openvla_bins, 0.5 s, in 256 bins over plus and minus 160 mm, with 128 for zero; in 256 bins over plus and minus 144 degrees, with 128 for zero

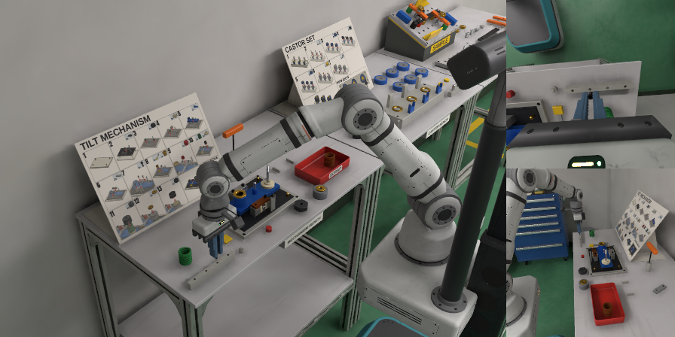R -94 210 1477, 0 82 57, -68 42 -61, 8. Camera 1081, 0 -82 -57

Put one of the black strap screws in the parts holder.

128 133 132 128 128 128 1
